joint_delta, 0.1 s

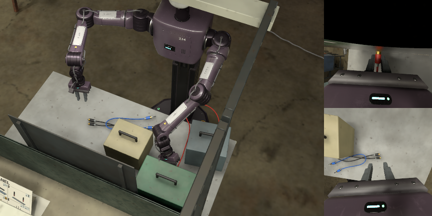R joints 98 74 -99 94 -78 1 100, 501 -419 278, 17 5 -98, 18 -98 -2, 31. L joints 73 0 -122 39 -62 -27 130, 645 186 65, 40 49 -78, -3 -84 -54, 17. Torso joints 874. Base. Camera 1442 405 2046, -50 -19 -85, -36 93 0

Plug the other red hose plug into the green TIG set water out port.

R427503591497478483492500 L500505510509495493498484 B500500500
